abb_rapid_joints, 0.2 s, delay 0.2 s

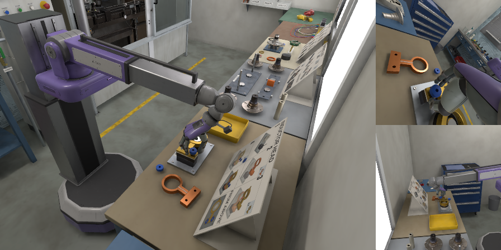R joints -4 86 270 -25 -114 136, 727 -36 953, 0 0 -100, -73 -68 0, 38, tips 15 21 122, 24 74 123, 7 74 123, -9 31 78, -18 32 70. Torso joints 712. Camera 1012 -617 1594, -37 69 -62, 86 50 4
MoveAbsJ [-3.8,85.6,270.1,-24.5,-113.8,136.4], vmax, fine, tool0;
g_MoveTo 37.5;
Set_thumb [14.9,21.3,121.9];
Set_index [23.5,73.7,123.3];
Set_middle [6.5,73.9,122.7];
Set_ring [-8.5,31.4,78.1];
Set_little [-18.4,32.1,70.3];
Set_torso [711.5];

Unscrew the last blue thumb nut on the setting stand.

MoveAbsJ [-3.8,85.6,270.6,-24.7,-113.7,136.2], vmax, fine, tool0;
g_MoveTo 27.7;
Set_thumb [14.9,26.8,122.0];
Set_index [23.6,66.2,123.3];
Set_middle [6.5,68.9,122.7];
Set_ring [-8.5,31.0,77.4];
Set_little [-18.1,32.4,70.7];
